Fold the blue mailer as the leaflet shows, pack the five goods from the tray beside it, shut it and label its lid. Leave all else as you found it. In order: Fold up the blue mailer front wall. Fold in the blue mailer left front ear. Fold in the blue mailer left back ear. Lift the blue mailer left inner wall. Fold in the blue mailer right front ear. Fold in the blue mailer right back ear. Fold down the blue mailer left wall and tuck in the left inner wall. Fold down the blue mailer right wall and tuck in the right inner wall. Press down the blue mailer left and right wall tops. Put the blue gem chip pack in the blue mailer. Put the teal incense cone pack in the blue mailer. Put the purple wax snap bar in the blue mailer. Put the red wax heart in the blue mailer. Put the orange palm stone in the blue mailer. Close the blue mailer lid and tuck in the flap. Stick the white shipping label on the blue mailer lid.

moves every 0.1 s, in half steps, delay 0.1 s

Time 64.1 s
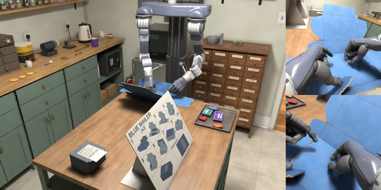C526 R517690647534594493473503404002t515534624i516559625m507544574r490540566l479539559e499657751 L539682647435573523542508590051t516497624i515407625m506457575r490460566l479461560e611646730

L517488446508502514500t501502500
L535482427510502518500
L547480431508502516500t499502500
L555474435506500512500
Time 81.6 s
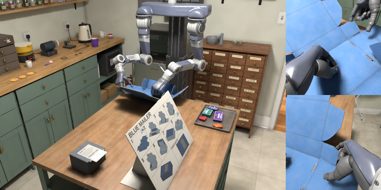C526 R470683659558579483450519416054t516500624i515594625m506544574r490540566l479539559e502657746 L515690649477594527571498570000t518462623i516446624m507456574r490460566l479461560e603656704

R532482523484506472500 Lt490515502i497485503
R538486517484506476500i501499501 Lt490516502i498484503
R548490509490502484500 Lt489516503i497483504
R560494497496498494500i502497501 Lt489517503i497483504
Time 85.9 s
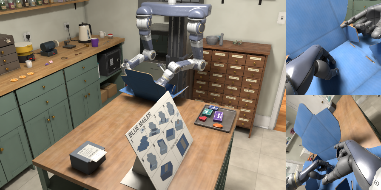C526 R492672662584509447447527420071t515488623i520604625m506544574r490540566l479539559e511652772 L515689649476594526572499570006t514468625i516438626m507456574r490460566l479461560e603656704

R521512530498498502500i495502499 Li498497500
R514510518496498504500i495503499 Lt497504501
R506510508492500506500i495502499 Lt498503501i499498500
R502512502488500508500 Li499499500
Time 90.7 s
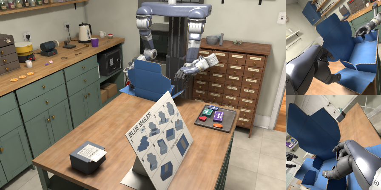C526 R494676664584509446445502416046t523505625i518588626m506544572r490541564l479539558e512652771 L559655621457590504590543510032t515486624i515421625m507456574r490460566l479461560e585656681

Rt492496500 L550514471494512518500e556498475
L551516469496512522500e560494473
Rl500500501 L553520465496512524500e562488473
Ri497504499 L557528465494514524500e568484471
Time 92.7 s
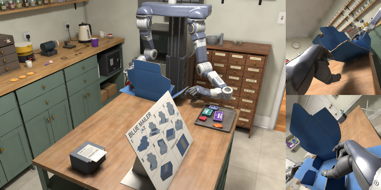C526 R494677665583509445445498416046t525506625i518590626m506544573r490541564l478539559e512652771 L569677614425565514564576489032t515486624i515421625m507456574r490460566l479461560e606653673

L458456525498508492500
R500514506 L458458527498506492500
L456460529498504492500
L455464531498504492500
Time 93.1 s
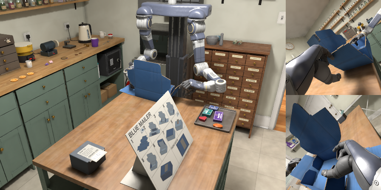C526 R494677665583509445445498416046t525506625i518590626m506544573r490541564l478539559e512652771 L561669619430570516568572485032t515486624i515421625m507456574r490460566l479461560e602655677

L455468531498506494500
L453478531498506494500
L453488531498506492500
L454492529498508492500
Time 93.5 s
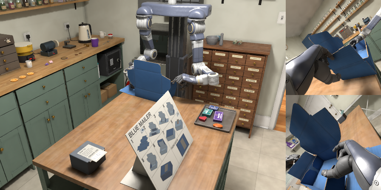C526 R494677665583509445445498416046t525506625i518590626m506544573r490541564l478539559e512652771 L552664626435574517572567481032t515486624i515422625m507456574r490460566l479461560e599656682

L454496527498508490500i499499500
L458504525494510486500
L462510523492514482500
L466516521490516476500
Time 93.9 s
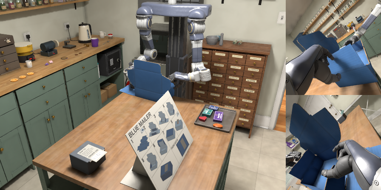C526 R494677665583509445445498416046t525506625i518590626m506544573r490541564l478539559e512652771 L543664632444580519576559474032t515486624i514421625m507456574r490460566l479461560e597657684

L468520517488516472500
L472522514488516472500i501499500
L478526510488518472500e508494472
L484534506486516474500e508494474
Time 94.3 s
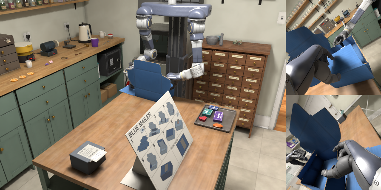C526 R494677665583509445445498416046t525506625i518590626m506544573r490541564l478539559e512652771 L537669635464591518582540460033t515486624i514420625m507456574r490460566l479461560e597656680

L492540500484512476500i501500501
L502538498484510474500i501502501
L512534498484508472500
L518526500482508472500i501506500
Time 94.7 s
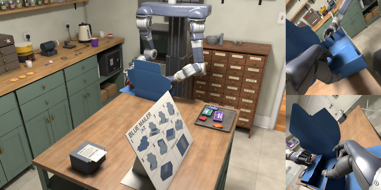C526 R494677665583509445445498416046t524506625i518590626m506544573r490541564l478539559e512652771 L537677634484598511584519449034t515486624i514417626m507456574r490460566l479461560e598655676

L522516500482506474500
L516506500488504482500i502507499
L508502500i502508499
Li502508499
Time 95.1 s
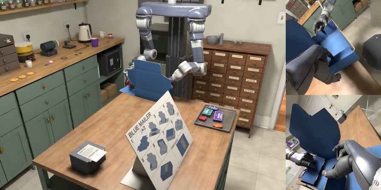C526 R494677665583509445445498416046t523506625i518590626m506544573r490541564l478539559e512652771 L540680634500600501583500445034t515486624i515418625m507456574r490460566l479461560e598655675

Li501508500
Li501509500
hold
hold
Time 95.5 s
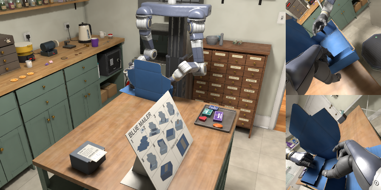C526 R494677665583509445445498416046t523506625i518590626m506544573r490541564l478539559e512652771 L540680634500600501583500445033t515486624i515419626m507456574r490460566l479461560e598655675

Li501509499
Li500506499
Lt500496500i500501500
Lt500495500i500499500
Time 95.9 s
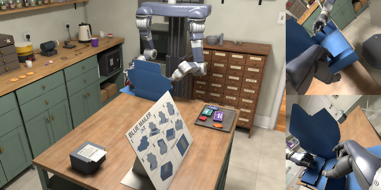C526 R494677665583509445445498416046t523506625i518590626m506544573r490541564l478539559e512652771 L540680634501600501583500445032t515485624i515420625m507456574r490460566l479461560e598655675

hold
Lt500496500
Lt500496500i500501500
Li500501500
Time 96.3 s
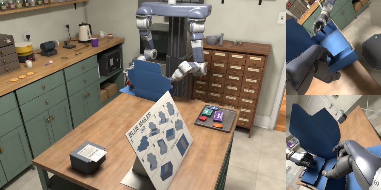C526 R494677665583509445445498416046t523506625i518590626m506544573r490541564l478539559e512652771 L541680634500600501583500445028t515480624i515417625m507456574r490460566l479461560e599655675

Lt500497500
Lt500497500i500501500
Lt500497500i500501500
Lt500497500
Lt500497500i500501500
Lt500497500
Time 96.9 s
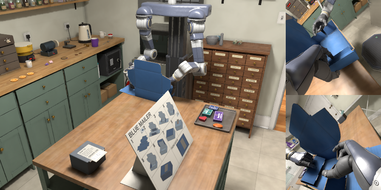C526 R494677665583509445445498416046t523506625i518590626m506544573r490541564l478539559e512652771 L541680634500600501583501445024t515475624i515416625m507456574r490460566l479461560e599655675

Lt500497500i500501500
Lt499497500
Lt499497500
Lt500497500
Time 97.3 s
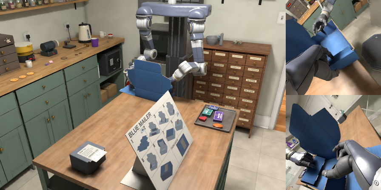C526 R494677665583509445445498416046t523506625i518590626m506544573r490541564l478539559e512652771 L541680634500600501583501445021t515471624i515415625m507456574r490460566l479461560e599655675

Lt500497500
Lt500497500
hold
Lt500497500
Lt500497500
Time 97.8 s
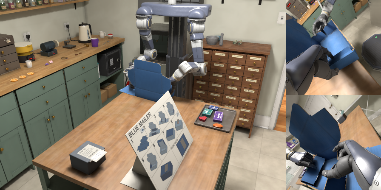C526 R494677665583509445445498416046t523506625i518590626m506544573r490541564l478539559e512652771 L541680634500600501583501445017t515468624i515415625m507456574r490460566l479461560e599655675

Lt500497500
Lt500497500
Lt500497500
Lt500497500
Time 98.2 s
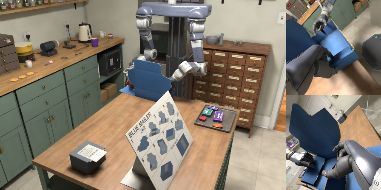C526 R494677665583509445445498416046t523506625i518590626m506544573r490541564l478539559e512652771 L541680634500600501583501445012t515463625i515415625m507456574r490460566l479461560e599655675

Lt500498500
Lt501494498i501509500m500501499r500500499l500500499
Lm500501498l500500498
Lr500499498
Lt500494498i500508500m500500498l500499498
Rt493495499i498502500 Lt500492497i500509499
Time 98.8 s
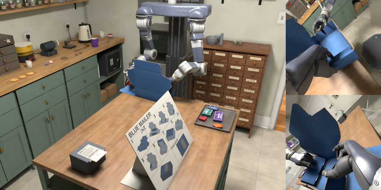C526 R494677665583509445445498416046t523506625i518590626m506544573r490541564l478539559e512652771 L541680634500600501583500445010t516462624i515418625m507457572r490460564l479461558e599655675

R502498502502500502500r500500501 Lt500491497i500510499m500500498r499500499
R502474500504498504500m500500501 Lt501490496i501511499r499500499l500500499
R506464494508496510500t494497499r500500501l501500501 Lt501489496i501512499r500500498
R512468490512494518500t497499500i499500500m500500501r500500501 Lt501488496i501512499
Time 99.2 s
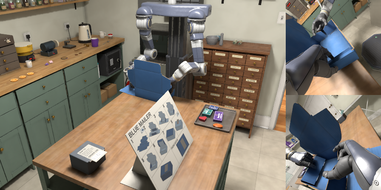C526 R494675665583511446446499416050t518503625i517592626m506544573r490541565l478539559e513652772 L541680633500600501583500445008t515461624i515420625m507457570r490459563l479460557e599655675

R516476490516492524500 Lt501488496i501513499m500500499l501500499
R516480486518490526500t499500500i499500500 Lt501487495i501513498
R518482484518490528500 Lt501487496i501514498
R518484486518492528500 Lt501487495i502515497m500499499r500500499
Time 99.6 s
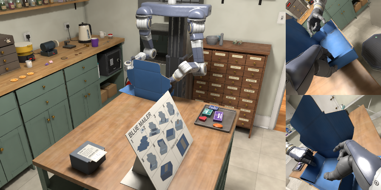C526 R497670662583531453451500413051t515502625i516592626m506544574r490541566l479539560e511652773 L541680634500600501583500445001t516457622i515424625m507457569r490459562l479460556e599655675

R518484488518492528500 Lt501487495i502516497l500500499
R520484486518490528500 Lt501486494i502517496
R522488486518490528500 Lt501485494i502518496m500500499r499499499
R524494486518490528500 Lt501484493i502519495l500499499
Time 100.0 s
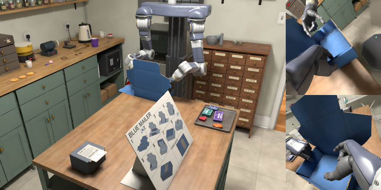C526 R501667659577553464457502410051t515502624i515592626m506544574r490541566l479539560e507653770 L540680634500600501583500445000t516454622i515426625m507456568r490459561l479460555e599655675

R526502486515492530500 Lt502483493i503521495m500500499
R528510484515492530500 Lt502482492i503522494m500500499r500500499
R530516485513490530500 Lt502481491i503524493
R532522485511490532500 Lt502479490i503525493m500500499
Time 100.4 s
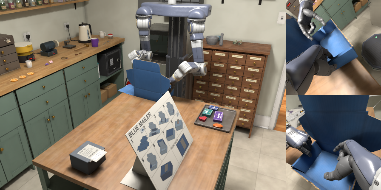C526 R506668656565573477462504408051t515502624i515592626m506544574r490541566l479539560e503655764 L541680634500600501583500445000t516453623i516426625m507456567r490459560l478459554e599655675

R534526485511492532500
R534526485511492532500 Lt502478489i503527492m500500499r500499499l500500499
R524518488510494524500 Lt502477488i502528491
R510508496 Lt503476488i503529491
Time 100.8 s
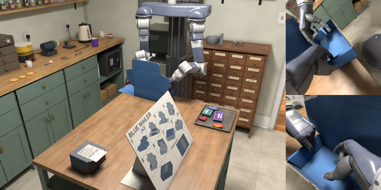C526 R513675652545589489468505405051t515502624i515592626m506544574r490541566l479539560e500657755 L541680634500600501583500445000t516453623i516426625m507456566r490458559l478459554e599655675

Lt503475487i504530490m500500499r500500499
hold
Lt503473486i504532489l501500499
Lt503473485i504533488
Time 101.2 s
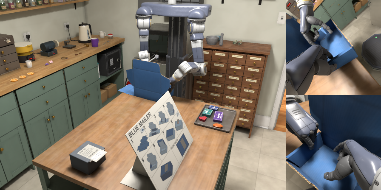C526 R514675652543590491468505405051t515502624i515592626m506544574r490541566l479539560e500657755 L541680634500600501583500445000t516453623i516426625m507456565r490458558l478459553e599655675

Lt504472484i505534488m500499499r500499499l500499499
R500498504 Lt504471483i505535487
R500498506
Lt501468480i491534485m500500499
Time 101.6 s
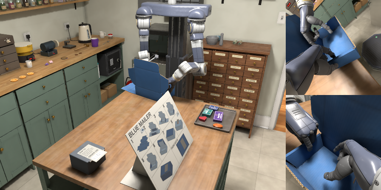C526 R514675652543590491468505405051t515502624i515592626m506544574r490541566l479539560e500657755 L540680633500600501584501445000t520454623i531430625m507455564r490457557l478458552e599655675

Lt502466479i490534485r500500499
Rl500499500 Li494535484
Lt512465478l500500499
R500498502
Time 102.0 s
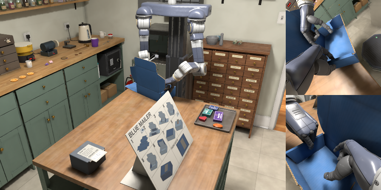C526 R514675653543590490468505405051t515502624i515592626m506544574r490541566l479539560e500657755 L541680634500600501584501445000t511453623i517429625m507455564r490457557l478458552e599655675

hold
hold
Lt513465478i503533486m500500499
Lt512463478i504531486
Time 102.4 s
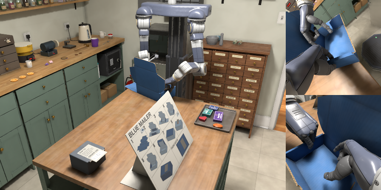C526 R514675653543590490468505405051t515502624i515592626m506544574r490541566l479539560e500657755 L541680634500600501583500445000t513452622i517435623m507455563r490457556l478458551e599655675

Rt500501500
R500504498500494500500t500510500i500492500 L500498502500494500500
R498508492500486500500t500512500i500490500 L502498502500486500500
R496510490500484502500t500511500i500490500 L502500502498482500500t513464477
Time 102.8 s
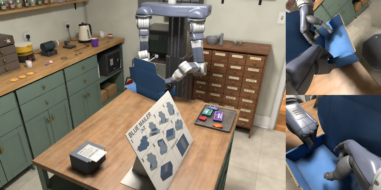C526 R514675652543590491470505405048t515504625i515590626m506544574r490541566l479539560e500657755 L541680634500600501584500446000t513451623i516434624m507455563r490457556l478458551e598655676

R496508490500484502500t500510500i500490500 L500500504498482500500
R496510492500492502500t500504500 L500500504500482500500
R498510496500500506500t500503499i500496499m500500499r500500499l500501499 L502500504500480500500
R500512502500506508500t500501500i500495500m500500501r500499500l500501500 L502498502500480500500
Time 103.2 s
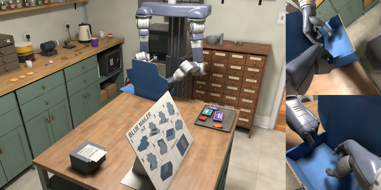C526 R512678650542591496479505402028t515517625i515576626m506544574r490541566l479539560e500657751 L541680634500600501591500459000t513451623i516434624m507455563r490457556l478458551e597656682

R500512504500508508500t500503500 L502500504500482500500
R500508502500506506500t500503500i500497500m500500501r500500501 L500500504500488500500t514464476
Rt500505499i500495499m500500499r500501500
Rt500502500i500500499m499500500
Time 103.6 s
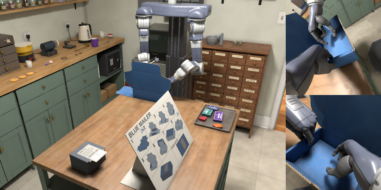C526 R512680650537593494475504403024t515519624i515573626m506544575r490540566l479539560e500657752 L541680634500600501595500470000t514451623i516433624m507455563r490457556l478458551e597657685

Ri500501500
hold
hold
Rm501500500 Lt509464477
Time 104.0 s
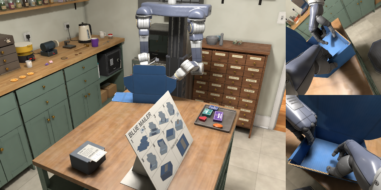C526 R512680650537593494475504403021t515522624i516573625m506543574r490541566l479540560e500657752 L541680634500600501595500470000t518451623i516433624m507455563r490457556l478458551e597657685

Rt499499500 L500500504
hold
L500500504
Rt500499500
Lt508465477
R502500504500504500500 L500500502498502500500
R506500510500510500500 L500498502498510500500
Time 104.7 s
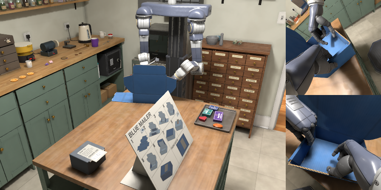C526 R512680650537593494475504403022t515521624i515573625m507544574r490541566l479540560e500657752 L541680634500600501595500469000t518450623i515433624m507455563r490457556l478458551e597657685

R510500516500514500500 L500498500500518500500
R512500518500518500500 L498498498500522500500
R512500518500520502500 L500498498500522500500
R514500518500520502500 L500498498500522500500
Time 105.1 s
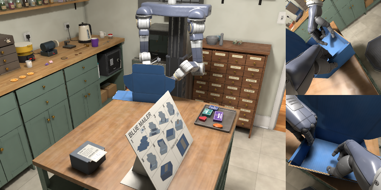C526 R514680652536593490464504407021t515522624i515573625m507544574r490541566l479540560e499657756 L541680634500600501590500456000t519450623i515433624m507455563r490457556l478458551e598656681

R516500520500520500500 L498498500500522500500t506465477
R516500522500522500500t500498501 L498498502500522500500
R518500520500522500500 L498498500500522500500
R518500520500522500500 L498500500500522500500
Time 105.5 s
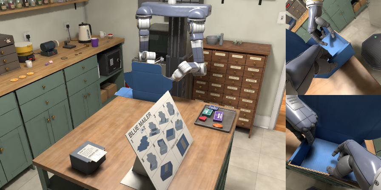C526 R517680656534593485449504414022t515521625i515573625m507544574r490541566l479540560e498656760 L540680634500600501581500442000t518450623i515433624m507455563r490457556l478458551e598655675

R516500518500520500500 L498500500500518500500
R508500510498512500500t500499500 L500498500500510500500
Lt505465478i506533485
R502500504
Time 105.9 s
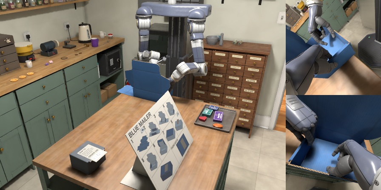C526 R520680658532593480439504421022t515521625i515573625m507544574r490541566l479540560e497656762 L540680633501600501574500433000t518450623i515433624m507455563r490457556l478458551e598653670

Rt500498499
hold
hold
R500502502
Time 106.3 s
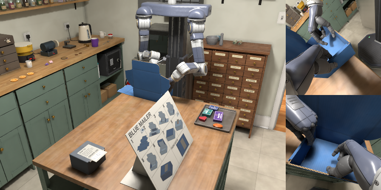C526 R520681658532593480439504421023t515521624i515573625m507544574r490541566l479540560e497656762 L540680633501600501574500433000t518450623i515433624m507455563r490457556l478458551e598653670

hold
R502502504
Rt499499500
hold
Lt504465478
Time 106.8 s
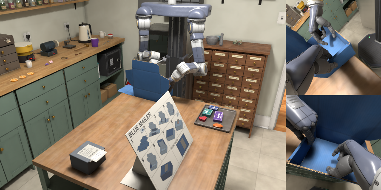C526 R520681659532593480439504421022t515521624i515573625m507544574r490541566l479540560e497656762 L540680633501600501574500433000t518450623i515433624m507455563r490457556l478458551e598653670

L500502500
R500500502500500500500t499499501 L500508500
L500510502
L500514500
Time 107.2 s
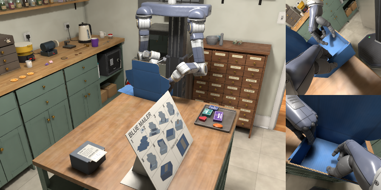C526 R520681659532593481439504420022t515521624i515573625m507544574r490541566l479540560e497656762 L540680633500600501574500433000t518450623i515433624m507455563r490457556l478458551e598653670

L500518500
Rt499499500 L500522502
L500526502t503465477
L502530500
